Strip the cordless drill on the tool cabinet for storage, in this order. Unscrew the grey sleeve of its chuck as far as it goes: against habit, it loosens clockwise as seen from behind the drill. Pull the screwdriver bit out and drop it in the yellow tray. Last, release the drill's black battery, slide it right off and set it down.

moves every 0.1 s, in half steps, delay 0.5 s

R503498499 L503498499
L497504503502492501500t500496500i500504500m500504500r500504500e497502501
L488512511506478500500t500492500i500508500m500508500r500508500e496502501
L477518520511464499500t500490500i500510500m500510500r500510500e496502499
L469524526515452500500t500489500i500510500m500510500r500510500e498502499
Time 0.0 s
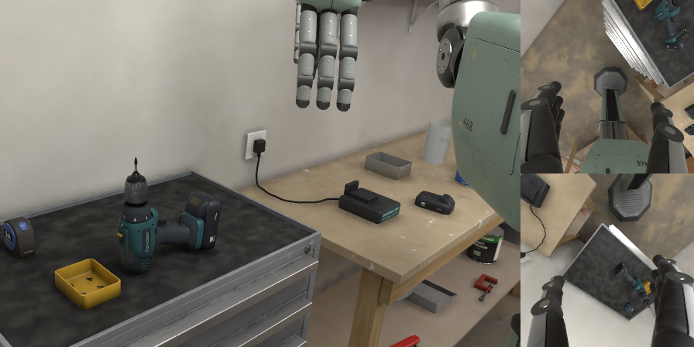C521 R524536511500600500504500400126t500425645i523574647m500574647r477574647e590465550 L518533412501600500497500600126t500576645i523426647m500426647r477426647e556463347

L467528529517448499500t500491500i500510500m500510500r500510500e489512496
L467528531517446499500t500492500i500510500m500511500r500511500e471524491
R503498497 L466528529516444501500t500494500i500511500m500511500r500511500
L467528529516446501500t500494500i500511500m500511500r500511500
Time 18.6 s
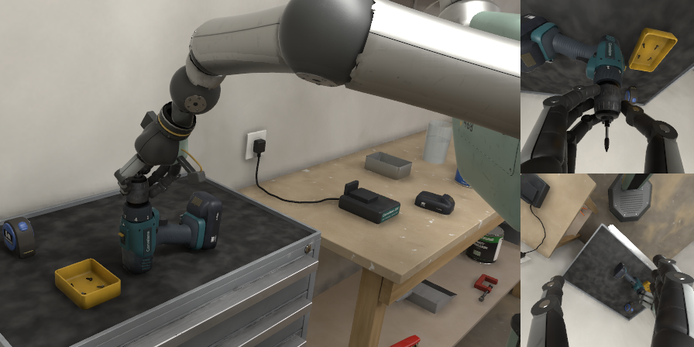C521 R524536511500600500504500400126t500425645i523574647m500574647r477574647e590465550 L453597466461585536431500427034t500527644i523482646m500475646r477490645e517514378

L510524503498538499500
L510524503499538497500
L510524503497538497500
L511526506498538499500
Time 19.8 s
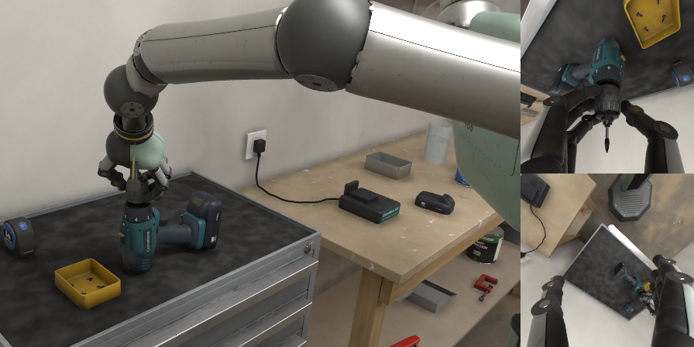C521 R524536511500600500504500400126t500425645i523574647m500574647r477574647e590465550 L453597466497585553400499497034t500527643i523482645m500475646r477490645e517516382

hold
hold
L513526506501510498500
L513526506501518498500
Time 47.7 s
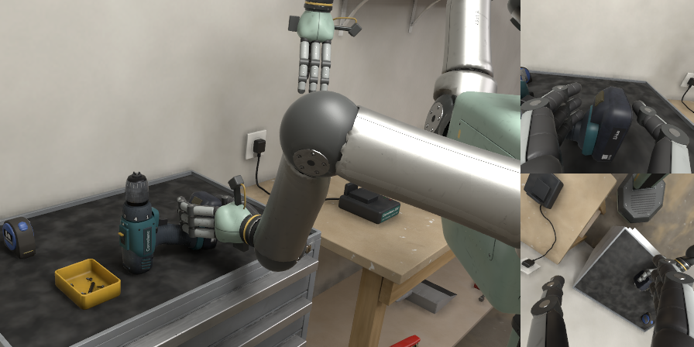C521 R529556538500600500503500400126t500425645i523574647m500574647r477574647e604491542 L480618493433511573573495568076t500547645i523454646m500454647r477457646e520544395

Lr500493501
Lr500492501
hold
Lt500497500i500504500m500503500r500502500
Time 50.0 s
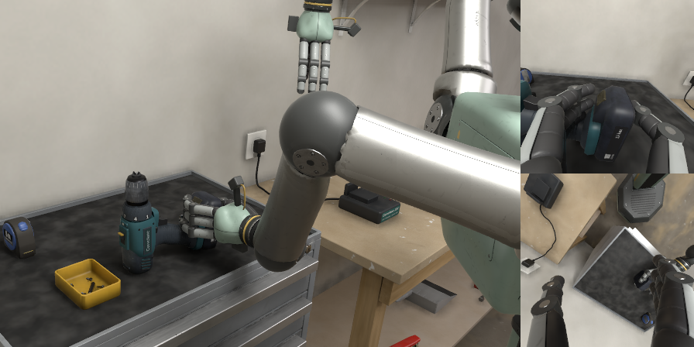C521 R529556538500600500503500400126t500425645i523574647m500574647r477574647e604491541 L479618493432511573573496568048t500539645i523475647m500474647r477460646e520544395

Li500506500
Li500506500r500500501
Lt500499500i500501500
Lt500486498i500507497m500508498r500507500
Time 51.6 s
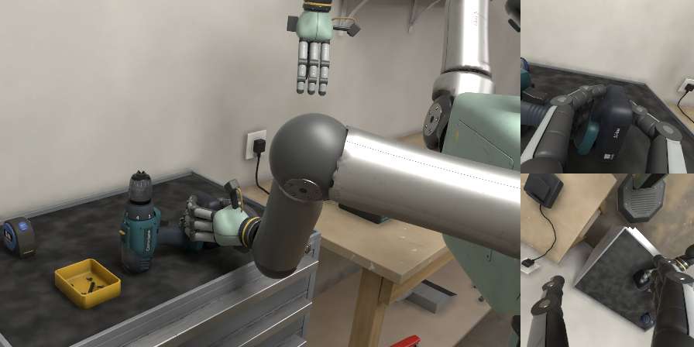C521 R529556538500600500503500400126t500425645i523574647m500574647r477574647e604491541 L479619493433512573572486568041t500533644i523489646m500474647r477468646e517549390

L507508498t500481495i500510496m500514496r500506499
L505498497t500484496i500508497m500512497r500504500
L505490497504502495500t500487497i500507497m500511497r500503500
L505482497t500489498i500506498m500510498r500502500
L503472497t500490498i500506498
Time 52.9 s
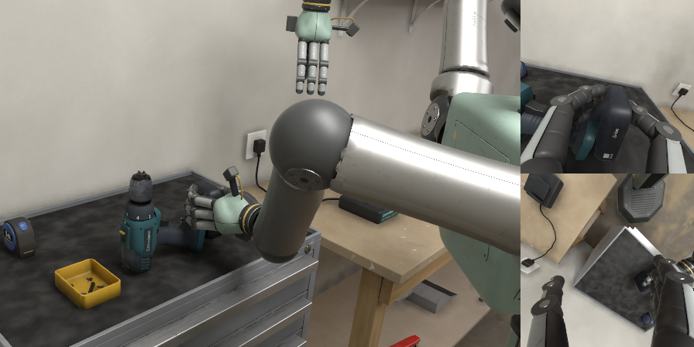C521 R528556538500600500503500400126t500425645i523574647m500574647r477574647e604491541 L480611493434513574572482567043t500534645i523488646m500473647r477468646e518542384

Lr500499500
L503494499
Lt500490498i500507499m500511498r500502500
hold
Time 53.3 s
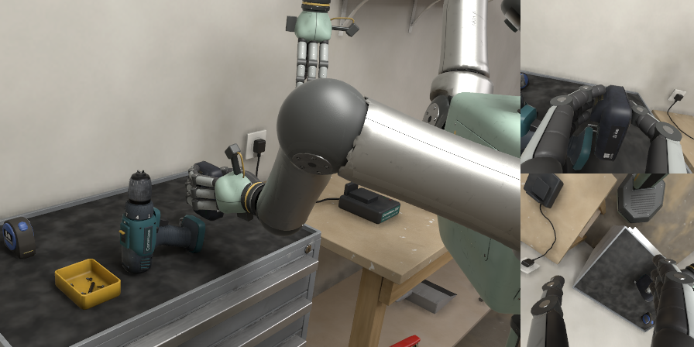C521 R528556538500600500503500400126t500425645i523574647m500574647r477574647e604491541 L480600493435512575572482567043t500534644i523488646m500473647r477467646e520536380

L504498499
L515500511503500499500
L526502523
L539506536503500497500
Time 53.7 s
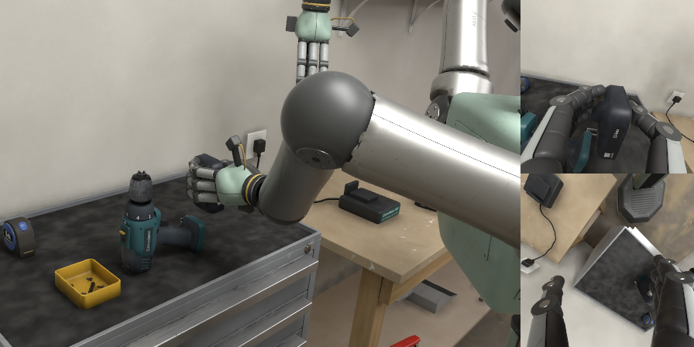C521 R528556538500600500503500400126t500425645i523574647m500574647r477574647e604491541 L480598493435513575572482567043t500534645i523488646m500473647r477467646e520535379

L545508544506500496500
L545516544505500497500
L542528539503500497500
L529542526503500497500
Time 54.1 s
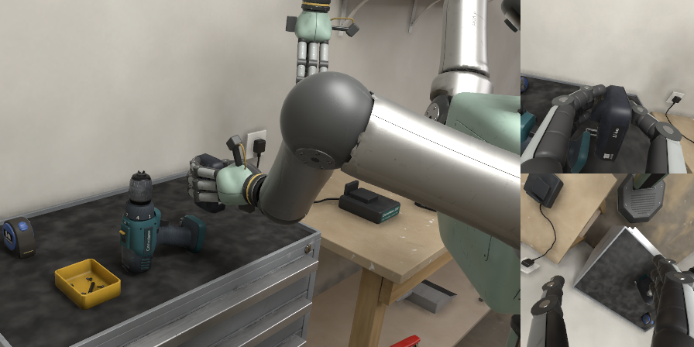C521 R528556538500600500503500400126t500425645i523574647m500574647r477574647e604491541 L482599495435512575572481566042t500534644i523489647m500474648r477469646e520537381

L517554514
L510552503
L504542499
L503532497
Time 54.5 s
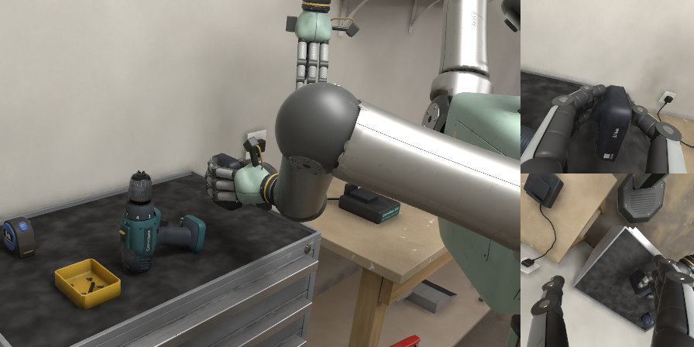C521 R528556539500600500503500400126t500425645i523574647m500574647r477574647e604491541 L492603506435512575572477566042t500534644i523489647m500474648r477469646e519543390

L503522497
L503512497
L501506496e497516497
L501500498e496518492
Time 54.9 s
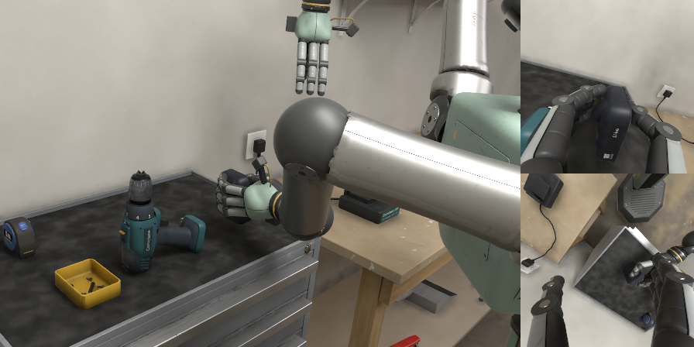C521 R528556539500600500503500400126t500425645i523574647m500574647r477574647e604491541 L494614508435512575572476566042t500534644i523489647m500474648r477469646e520548399

hold
hold
hold
L505498497
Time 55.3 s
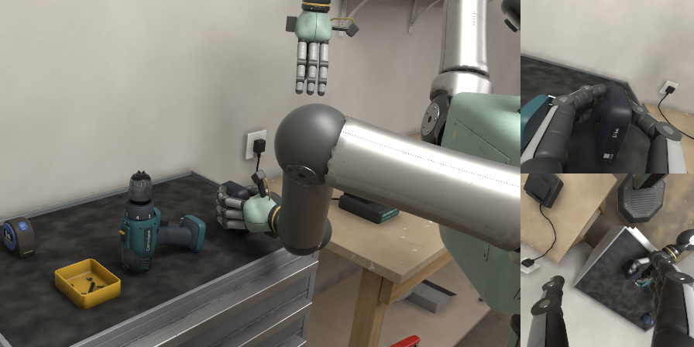C521 R528556539500600500503500400126t500425645i523574647m500574647r477574647e604491541 L494618508435512575572476566042t500534644i523489647m500474648r477469646e520550401

L503500497i500507497
L503504497
L503506497
L503496497
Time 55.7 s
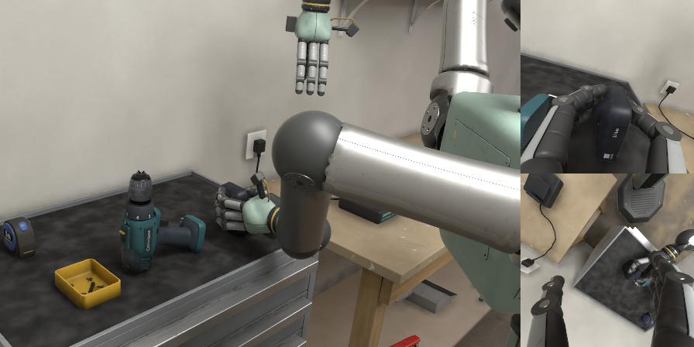C521 R528556538500600500503500400126t500425645i523574647m500574647r477574647e604491541 L493619508435512575572476566042t500534644i523489647m500474648r477469646e520551401

hold
hold
hold
hold
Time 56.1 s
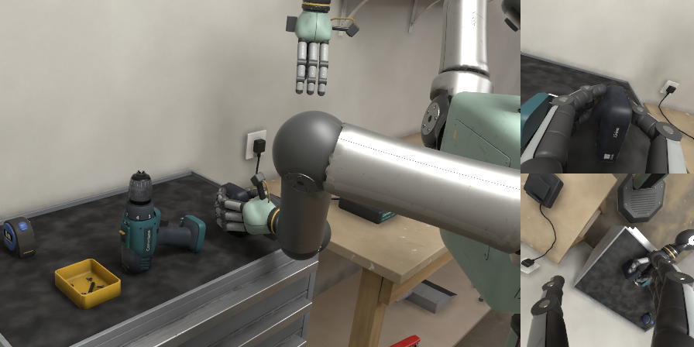C521 R528556538500600500503500400126t500425645i523574647m500574647r477574647e604491541 L493619508435512575572476566042t500534644i523489647m500474648r477469646e520552401

hold
L503498499t500492499i500506498m500508498
Lt500497499i500502499m500503499
Lt500501500i500499500m500499500
Lr500499500
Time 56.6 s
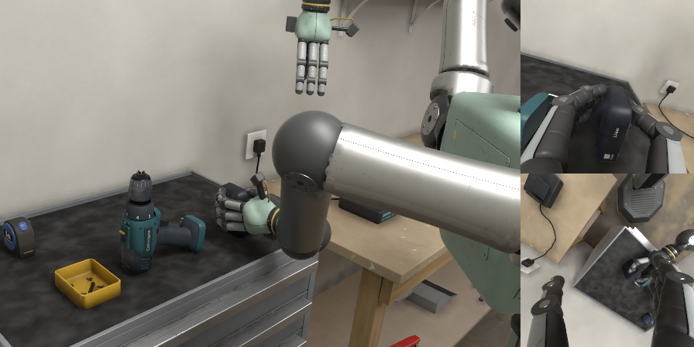C521 R528556538500600500503500400126t500425645i523574647m500574647r477574647e604491541 L494619508435512575572476566042t500534644i523489647m500474648r477469646e520551401

Lt500501500m500499500r500498500
Li500500499m500499500
Lt500502500i500498499m500497500r500496500
Lt500506500i500493499m500493499r500493500
Lt500511500i500485499m500489499r500490500
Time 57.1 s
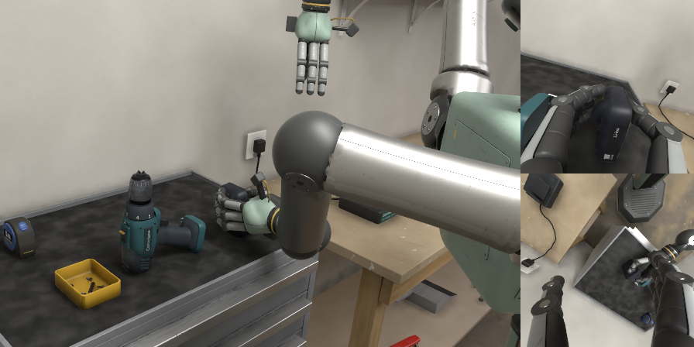C521 R528556538500600500503500400126t500425645i523574647m500574647r477574647e604491541 L493619508435512575572476566045t500536645i523487647m500473648r477469646e520551401

Lt500513500i500479499m500488499r500489500
Li500480500m500489499r500490500
Lt500505500i500484500m500493500r500494500
Lt500501500i500489500r500498500
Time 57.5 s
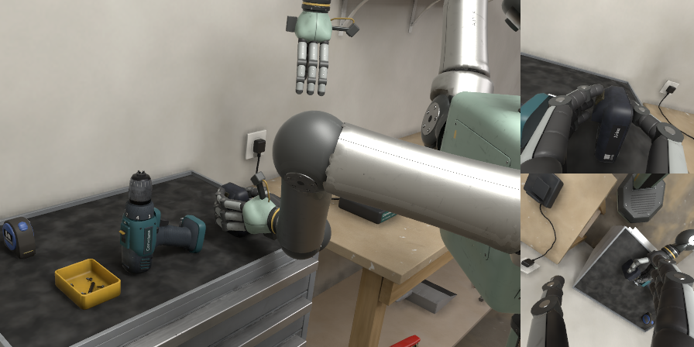C521 R528556538500600500503500400126t500425645i523574647m500574647r477574647e604491541 L493619508435512575572476566051t500538645i523484647m500470647r477465646e520552401

Lt500499500i500494500m500499500r500501500
Lt500498500r500502500
Lt500497500r500503500
L503494497t500497500
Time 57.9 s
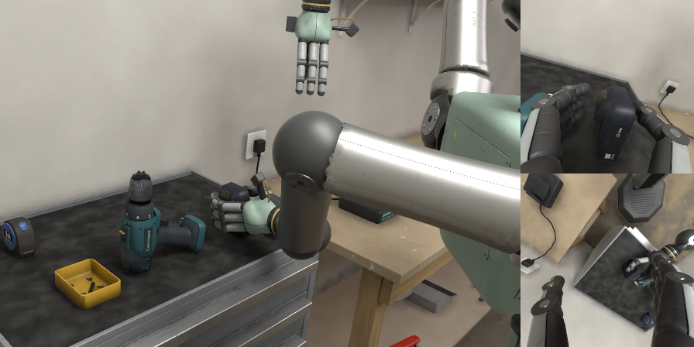C521 R528556538500600500503500400126t500425645i523574647m500574647r477574647e604491541 L494619508435512575572476566075t500549645i523462646m500457646r477453646e520552401

L510480488
L517460480
L523438474
L524424470
L523426474
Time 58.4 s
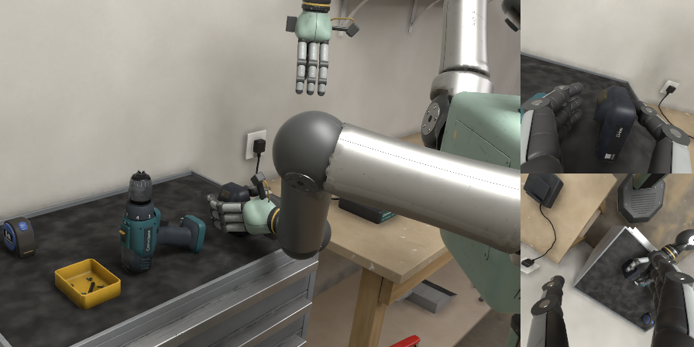C521 R528556538500600500503500400126t500425645i523574647m500574647r477574647e604491541 L494619508435512575572476566074t500548645i523457646m500456647r477455646e520551401

L519436479
L514448483
L510464488
L506480494
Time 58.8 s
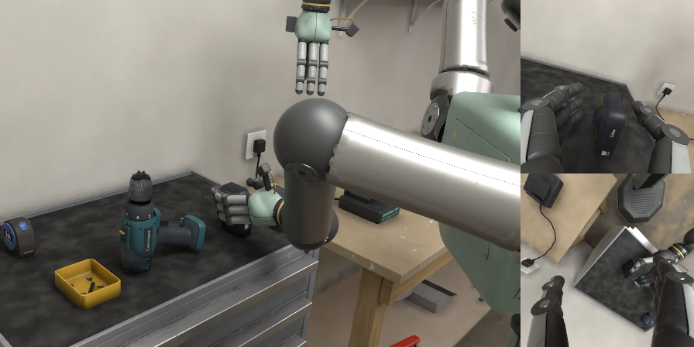C521 R528556539500600500503500400126t500425645i523574647m500574647r477574647e604491541 L497609504435512575572476566073t500546645i523457646m500456646r477456646e519543393

hold
hold
hold
hold
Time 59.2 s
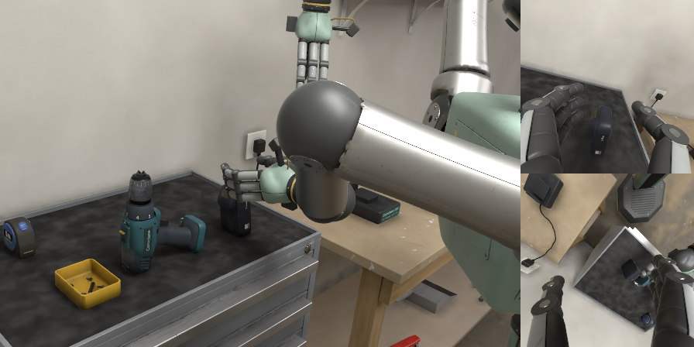C521 R528556538500600500503500400126t500425645i523574647m500574647r477574647e604491541 L500597500435512575571476566072t500546645i523457646m500456646r477456646e519539384

hold
hold
hold
hold
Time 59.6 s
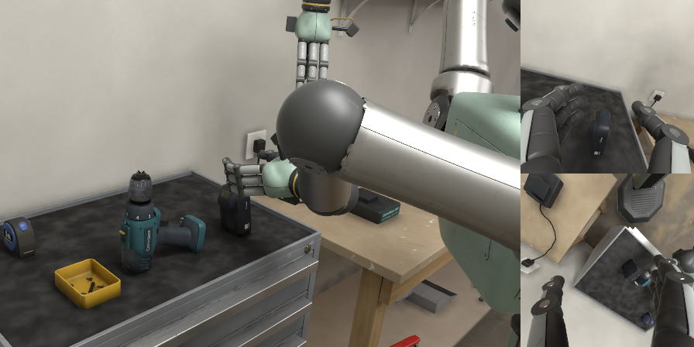C521 R528556539500600500503500400126t500425645i523574647m500574647r477574647e604491541 L501595499435512575572476566072t500546645i523457646m500456646r477456646e519539383

hold
hold
hold
hold
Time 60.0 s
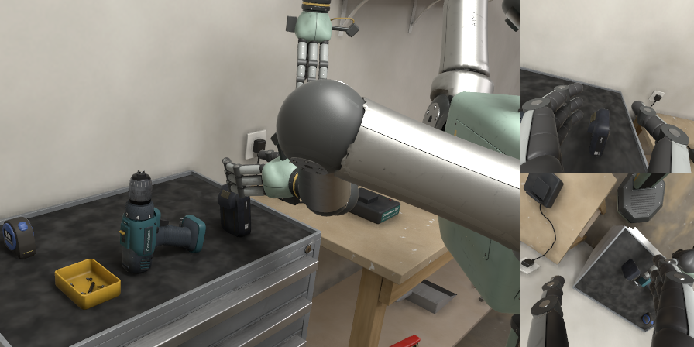C521 R528556538500600500503500400126t500425645i523574647m500574647r477574647e604491541 L501595499435512575572476566072t500546645i523457646m500456646r477456646e519538383

hold
hold
hold
hold
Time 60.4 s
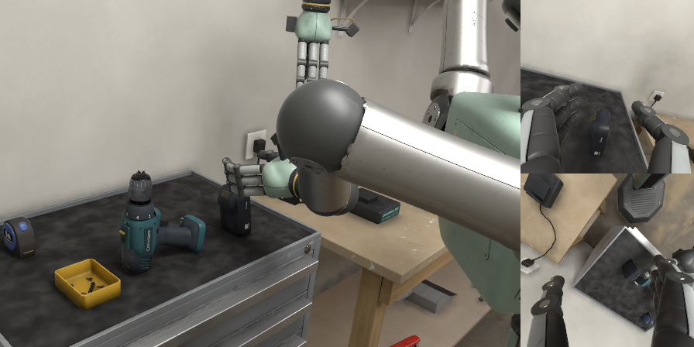C521 R528556538500600500503500400126t500425645i523574647m500574647r477574647e604491541 L501595499435512575572476566072t500546645i523457646m500456646r477456646e519538383

done
